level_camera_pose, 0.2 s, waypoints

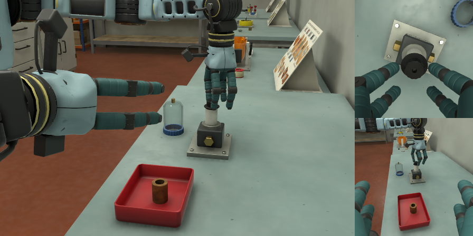R -91 147 463, 35 24 91, 93 1 -36, 112, tips 19 -66 131, 19 66 131, -19 66 131, -19 -66 131. L 100 285 874, 0 100 0, -13 0 99, 37, tips 19 26 131, 19 -27 131, -19 -26 131, -19 26 131. Base. Camera 410, 0 35 93, 100 0 0
R477537366535524591593501464112t500500500i500500500m500500500r500500500 L525571469500600500487500599037t500500500i500500500m500500500r500500500 B500500500

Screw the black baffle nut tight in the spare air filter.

L525571469500600500484500599037r500499500
